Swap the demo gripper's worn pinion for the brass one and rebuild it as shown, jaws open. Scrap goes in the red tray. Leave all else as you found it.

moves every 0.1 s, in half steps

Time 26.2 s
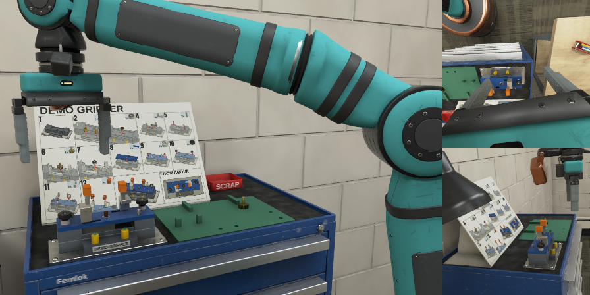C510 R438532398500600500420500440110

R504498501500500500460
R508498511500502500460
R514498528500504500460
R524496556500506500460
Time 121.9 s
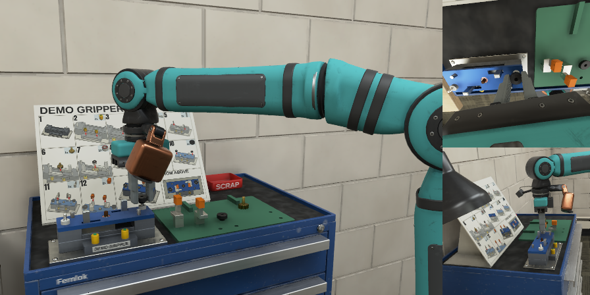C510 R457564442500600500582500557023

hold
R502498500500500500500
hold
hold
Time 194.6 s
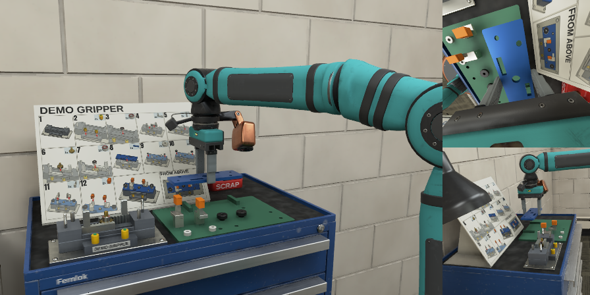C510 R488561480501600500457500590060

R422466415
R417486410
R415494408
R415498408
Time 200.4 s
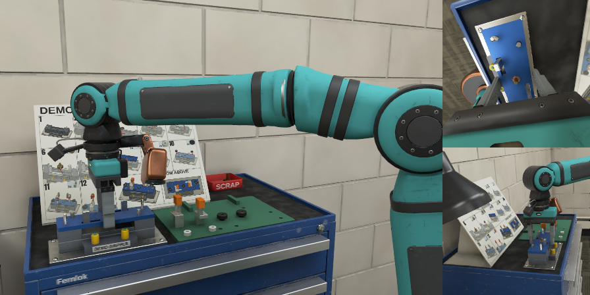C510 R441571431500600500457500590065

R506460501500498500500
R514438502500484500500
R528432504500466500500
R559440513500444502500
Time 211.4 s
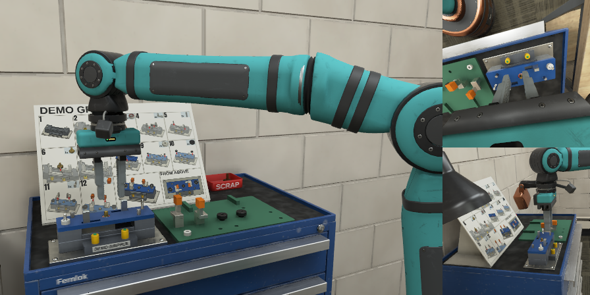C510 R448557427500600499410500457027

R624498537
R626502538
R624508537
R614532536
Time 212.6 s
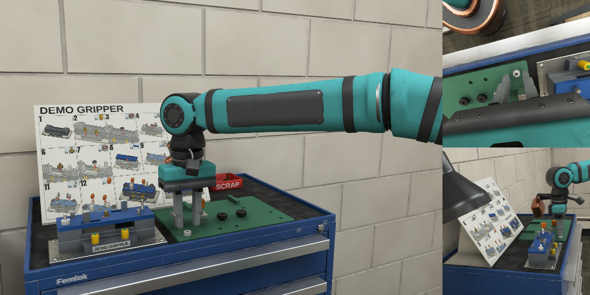C510 R482576438500600500410500457027

R502498498
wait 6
R502504498
R502510500
R502520500
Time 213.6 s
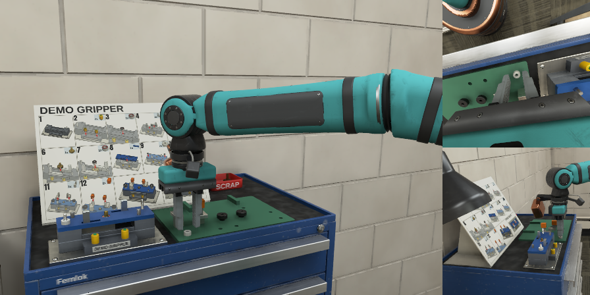C510 R482577438500600500410500457027

R500524500
R500520498
hold
hold
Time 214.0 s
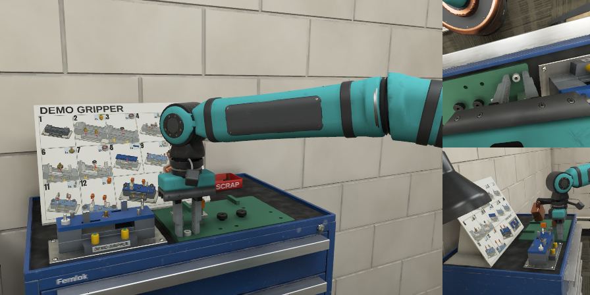C510 R482581438500600500410500457027

hold
R502498500500500500473
hold
hold
hold
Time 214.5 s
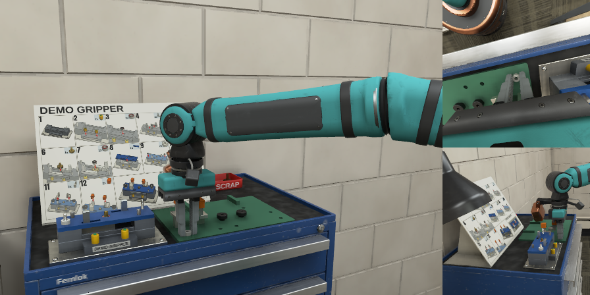C510 R482581438500600500410500457015

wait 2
R502486498
R502470498
R498440500
R490416500
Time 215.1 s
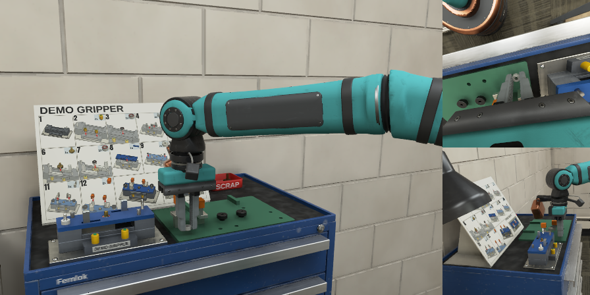C510 R482576438500600500410500457015

R469402505
R446406508
R421428512
R405454516
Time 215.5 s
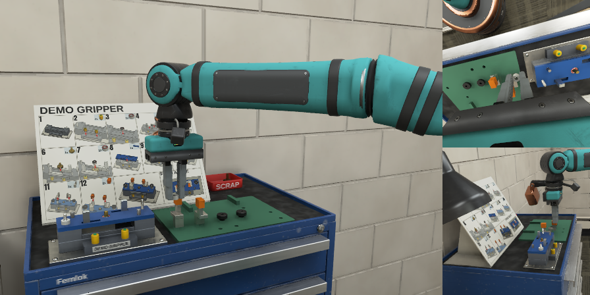C510 R473560439500600500410500457015

R405486516
R419510514
R448520506
R477518503
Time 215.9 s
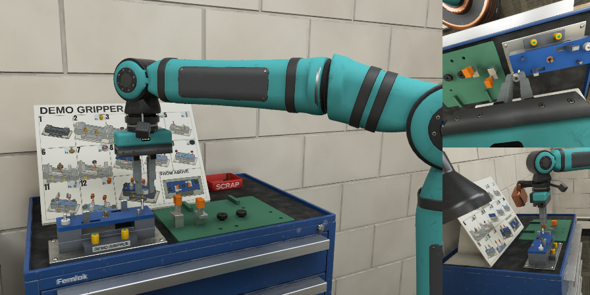C510 R458560442501600500410501457015

R498510500
hold
hold
R502498500
hold
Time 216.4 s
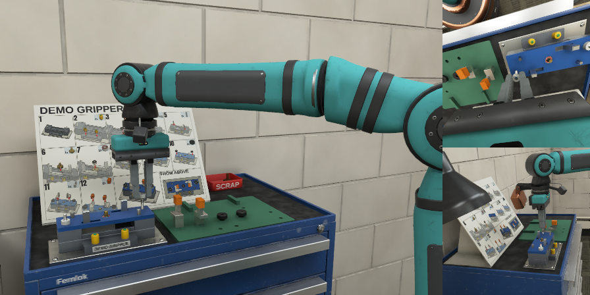C510 R457562442500600500410500457015

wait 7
R502500500
R502502500
R502508500
R504514499
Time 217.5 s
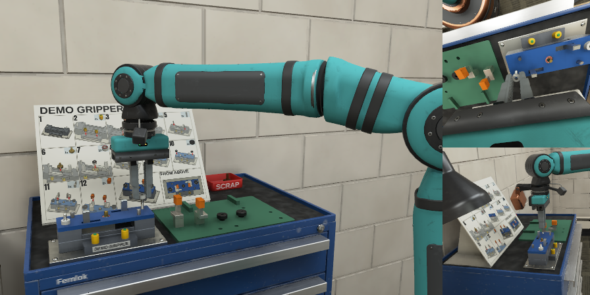C510 R457562442500600500410500457015

R504518499
R504520499
R502520500
R502518500
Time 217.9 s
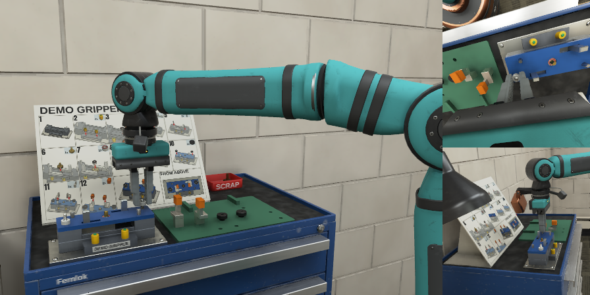C510 R457566442500600500410500457015

R502512500
hold
hold
R502498498500500500518
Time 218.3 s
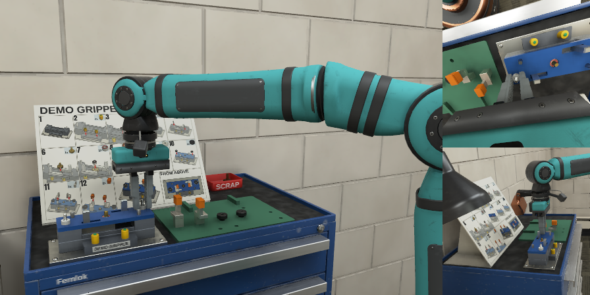C510 R457568442500600500410500457015

hold
hold
hold
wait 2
R504478501
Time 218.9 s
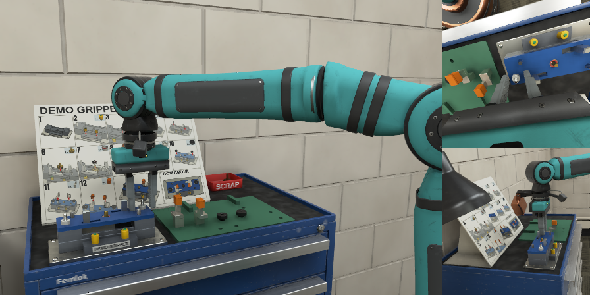C510 R457568442500600500410500457033

R506460501500498500500
R514442504500486500500
R527442510500470500500
R559456523500446502500
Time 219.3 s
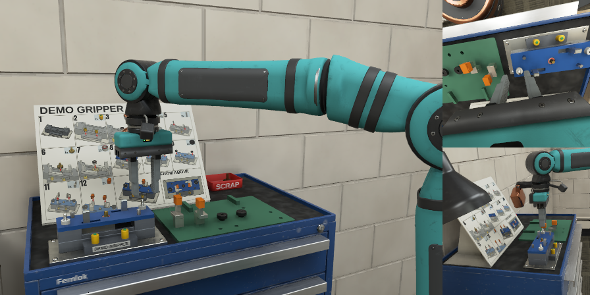C510 R460559443500600500416500447033

R591474538500428502500
R614488548500418500500
R620494551500414500500
R620498551500412500500
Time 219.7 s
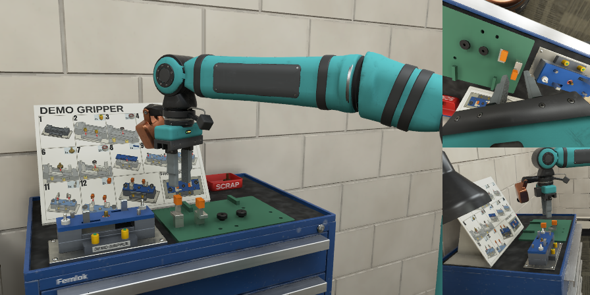C510 R479557452500600499452499412033

R620500549502410500500
R622502549502410500500
R618508548502412500500
R610532547500412498500
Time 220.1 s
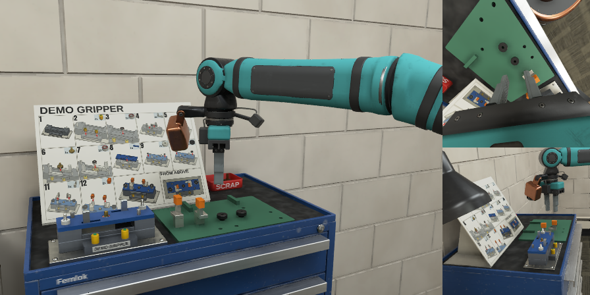C510 R500558461499600500506500400033

R595556539500414498500
R566574528500422498500
R538578514502436500500
R515564506502460500500
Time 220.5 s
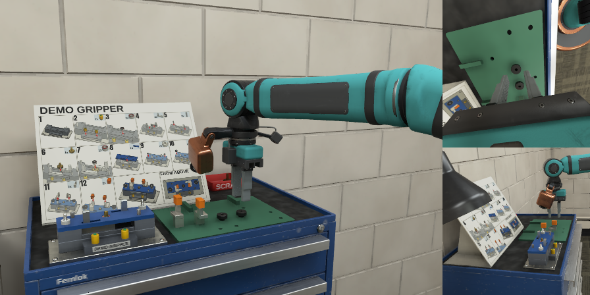C510 R511571466499600500550500413033

R506544501
R502522498
hold
hold
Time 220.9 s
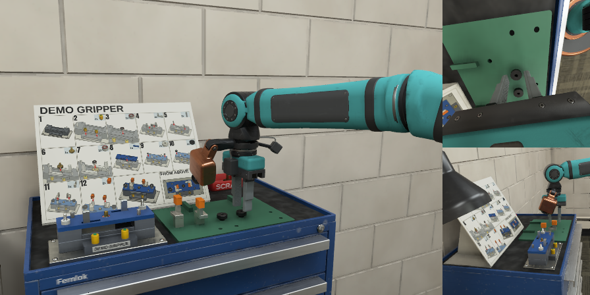C510 R512576466500600500553500415033

hold
hold
hold
hold
R498498498
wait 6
R502504500
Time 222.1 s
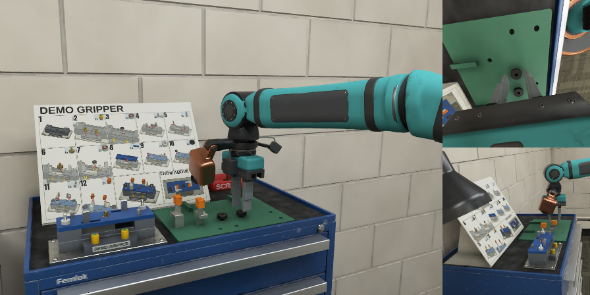C510 R511576466500600500553500415033

R502510500
R502520498
R502526498
R500520498
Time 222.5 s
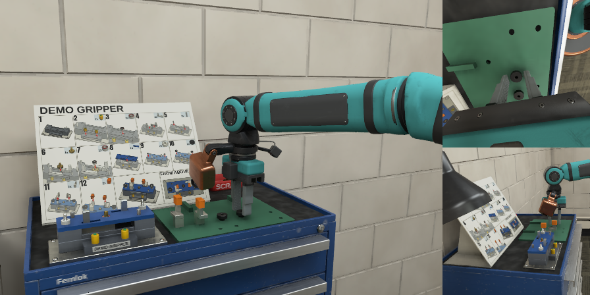C510 R511579466500600500553500415033

R500510498
hold
R502498498
hold
R502498498500498500467
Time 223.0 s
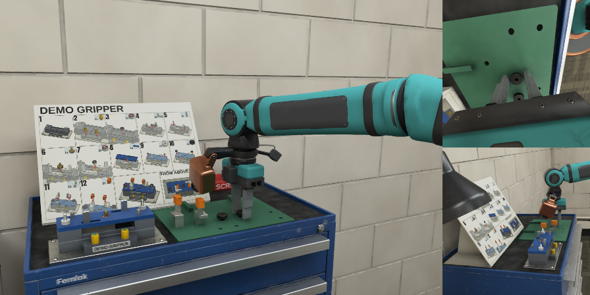C510 R511581466500600500553500415033

hold
hold
hold
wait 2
R500486500
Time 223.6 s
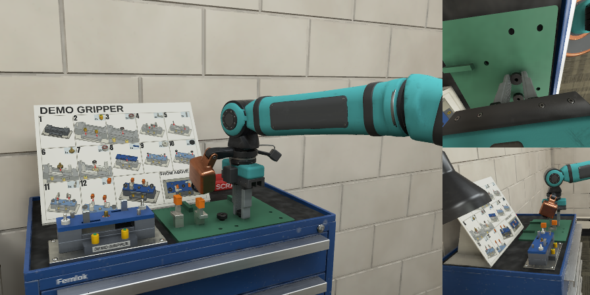C510 R511581466500600500554500416023

R500470500500496500500
R496438497500472500500
R489412492500442500500
R468398483500420500500
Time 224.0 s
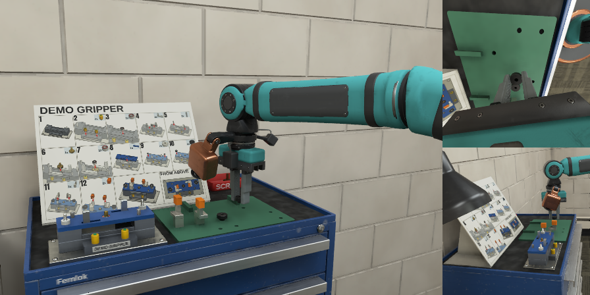C510 R510569465500600500571501430023

R447404476500412500500
R422428466500412498500
R405454457498410498500
R394476451498410500500
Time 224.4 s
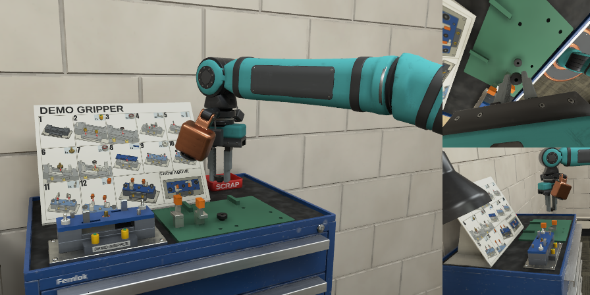C510 R496557459501600500598499478023

R390490451498410500500
R388496450500410502500
R389500448500408502500
R389500448500408502500
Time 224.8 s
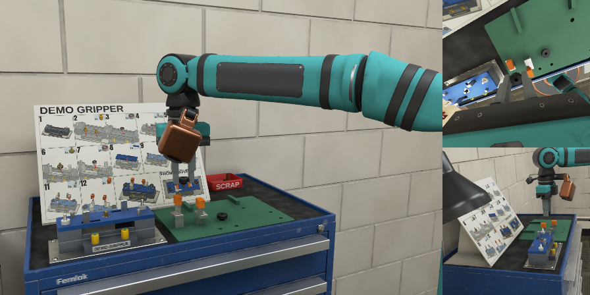C510 R476557450500600500594500534023

R390502451498410500500
R402512455498416500500
R419520463498426502500
R451524476500452502500
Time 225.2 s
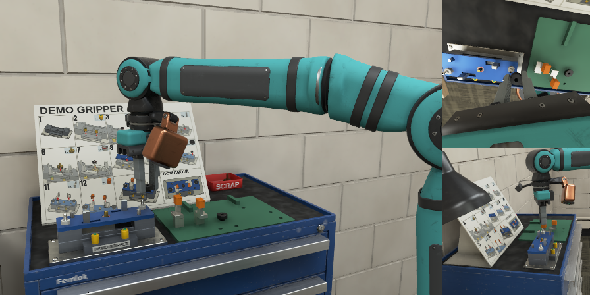C510 R459559443500600500566500576023

R479518489
hold
hold
hold
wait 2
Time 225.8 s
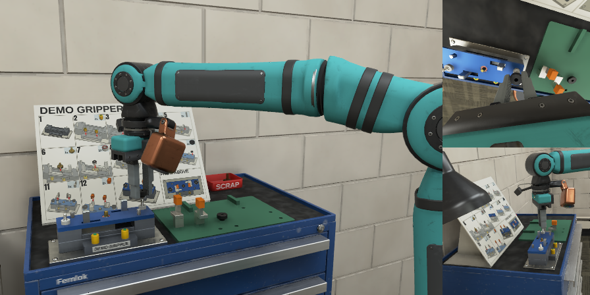C510 R457561442500600500562500579023

hold
R504498501
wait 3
R504500501
R504502501
R502506500
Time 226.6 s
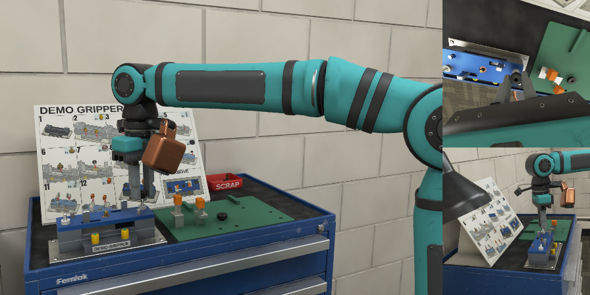C510 R457562442500600500562500579023

R502512498
R502514498
R504514499
R504508501
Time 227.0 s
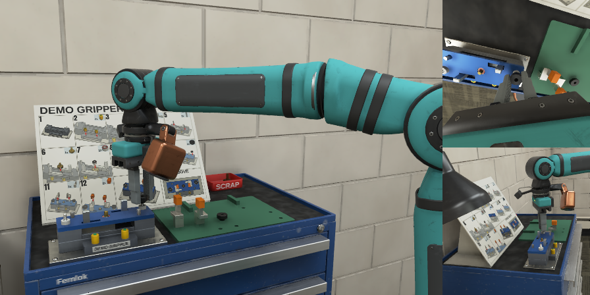C510 R457565442500600500562500579023

hold
hold
R502500500500542500500
R502500500500586500500
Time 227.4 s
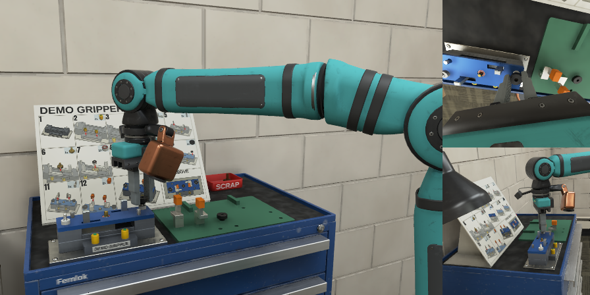C510 R457565442500600500572500570023

R502500500500618500500
R502500500500624500500
R504500501500626500500
R504500501500626500500
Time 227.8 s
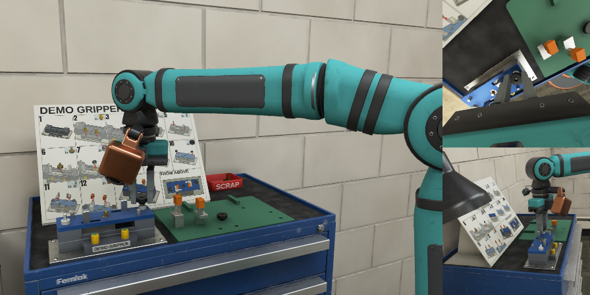C510 R457565442500600500600500500023

R504500501500626500500
R502500500500626500500
R502500500500626500500
R502500500502628500500
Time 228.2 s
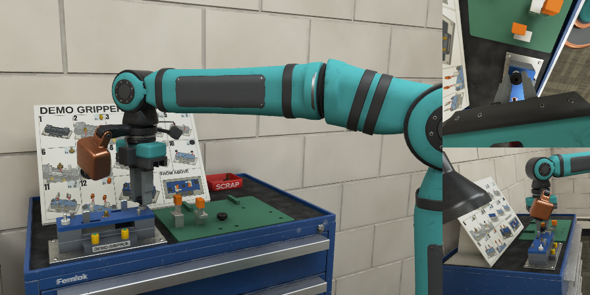C510 R457565442500600500571500430023

R502500500502628500500
R504500501500626500500
R504500501500626500500
R504500501500626500500
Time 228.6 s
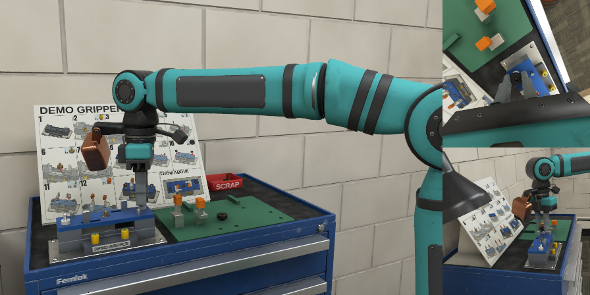C510 R457565442500600500501500400023

R502500500500626498500
R502500500500626498500
R502500500500626498500
R502500500500626500500
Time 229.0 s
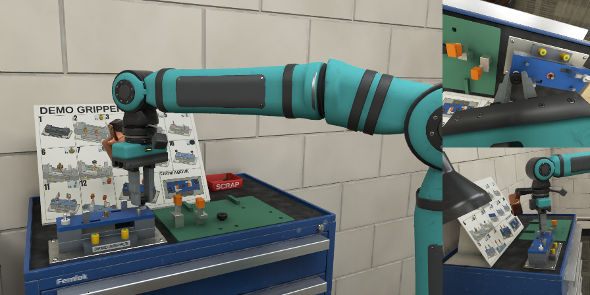C510 R457565442500600500430500429023

R504500501500626500500
R504500501500626500500
R504500501500628498500
R502500500500628498500
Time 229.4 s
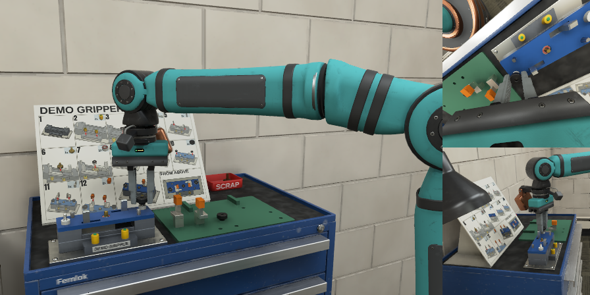C510 R457565442500600500400500499023

R502500500500626500500
R502500500500626500500
R504500501500626500500
R504500501500626500500
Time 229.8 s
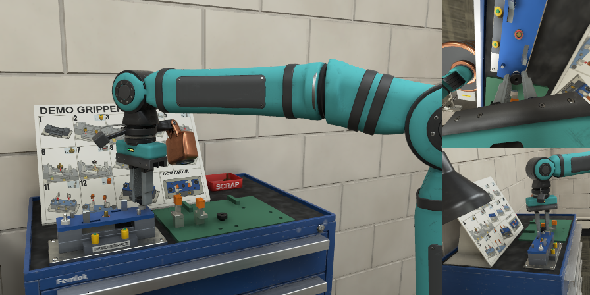C510 R457565442500600500429500570023

R504500501500626500500
R504500501500626500500
R504500501500626500500
R504500501500620500500
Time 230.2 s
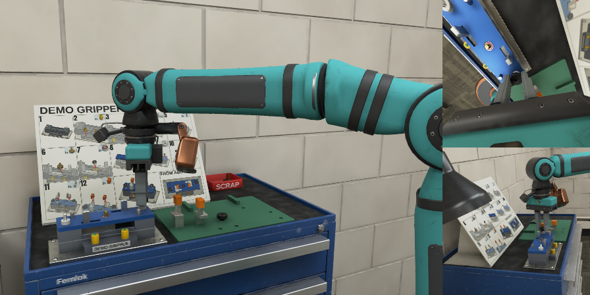C510 R457565442500600500499500600023

R504498501500584500500
hold
hold
hold
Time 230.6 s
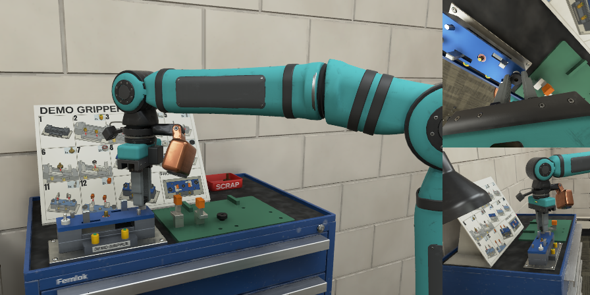C510 R457565442500600500525500597023

hold
R504498501500500500515
R504498501500500500510
hold
R502498498
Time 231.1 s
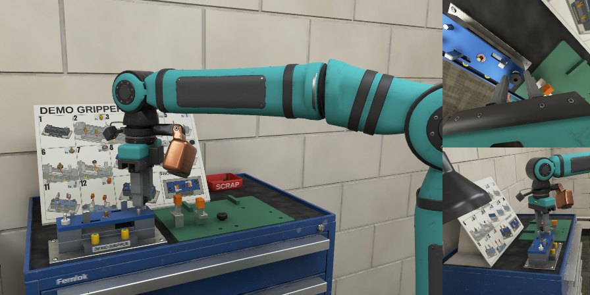C510 R457565442500600500525500597033

hold
hold
hold
R502498500500458500500
R502498500500414500500
